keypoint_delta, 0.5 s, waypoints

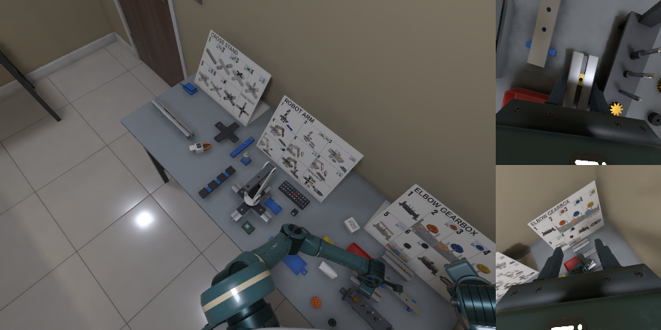R 571 674 50, 60 75 27, 40 0 -92, 60. L 533 1132 42, 27 93 -24, -65 0 -76, 40. Base. Camera 1158, 5 89 45, 100 -5 0

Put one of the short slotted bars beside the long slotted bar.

R500500500 L493437504511501512492501491 B500500500
